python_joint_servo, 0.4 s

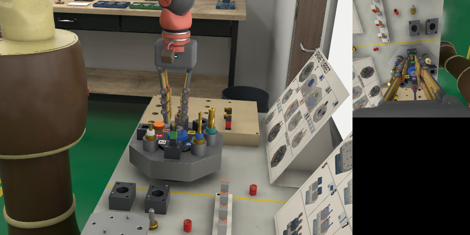R joints 55 22 34 84 0 39 -120, 378 -485 150, 1 0 -100, -91 42 -1, 23. Torso joints 388. Base. Camera 118 -1421 572, 25 88 -41, 96 -26 2
arm.servo_j([0.951, 0.384, 0.598, 1.466, 0.007, 0.680, -2.091])
arm.gripper.move(0.023)
torso.move(0.388)
base.move(0.000, 0.000, 0.000)

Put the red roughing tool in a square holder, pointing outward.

arm.servo_j([0.809, 0.340, 0.567, 1.475, -0.001, 0.752, -1.500])
arm.gripper.move(0.026)
